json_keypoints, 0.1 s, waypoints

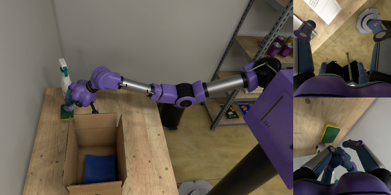R 913 -413 122, 65 -14 -74, 71 -21 67, 0, tips 0 23 144, 14 0 179, 0 -24 101, -15 0 179. L 444 406 299, 0 0 -100, 0 -100 0, 195, tips 0 110 179, 110 0 179, 0 -110 179, -110 0 179. Camera 781 300 940, -24 -64 -73, -97 21 13
{"right": {"points": [834.9, -396.1, 211.4, 906.3, -411.3, 115.7, 920.6, -415.4, 129.1], "thumb": [0.0, 23.0, 144.0], "index": [14.4, -0.3, 178.6], "middle": [0.0, -24.2, 101.2], "ring": [-14.6, 0.0, 179.0]}, "left": {"points": [444.0, 405.6, 418.6, 444.1, 298.0, 298.6, 444.1, 513.4, 298.7], "thumb": [0.0, 109.8, 178.8], "index": [109.9, 0.0, 178.8], "middle": [0.0, -109.9, 178.8], "ring": [-109.9, 0.0, 178.8]}}

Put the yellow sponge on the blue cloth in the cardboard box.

{"right": {"points": [841.7, -398.1, 182.3, 914.4, -418.6, 88.5, 929.1, -422.8, 103.1], "thumb": [0.0, 28.0, 135.0], "index": [14.5, -0.3, 178.5], "middle": [0.0, -24.7, 109.7], "ring": [-14.4, 0.0, 179.0]}, "left": {"points": [444.1, 405.7, 418.7, 444.1, 298.0, 298.6, 444.1, 513.4, 298.7]}}
